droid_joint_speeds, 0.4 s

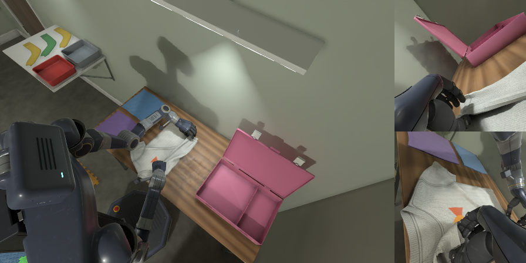R joints -17 -2 -26 102 15 -64 -25, 312 83 32, 1 2 -100, 43 90 3, 33, tips 15 23 124, 21 72 125, 4 70 126, -12 69 121, -28 71 109. L joints 16 40 10 33 63 -78 -104, 605 178 29, 23 -44 -87, -40 77 -50, 24, tips 15 -27 124, 21 -67 125, 4 -66 125, -13 -66 121, -28 -67 109. Torso joints 605. Base. Camera 252 -308 1161, 32 38 -87, 82 -56 6

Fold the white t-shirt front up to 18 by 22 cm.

[-0.01, 0.01, -0.02, -0.01, -0.01, 0.01, 0.03, 0.69, 0.000, 0.000, 0.000, -0.001, -0.003, 0.000, 0.001, -0.002, 0.000, 0.001, 0.003, -0.001, 0.000, 0.000, 0.000, -0.02, -0.06, -0.05, 0.18, -0.11, 0.04, 0.18, 0.77, 0.000, 0.000, 0.000, 0.000, 0.000, 0.000, 0.000, 0.000, 0.000, 0.000, 0.000, 0.000, 0.000, 0.000, 0.000, 0.000, 0.000, 0.000, 0.000]
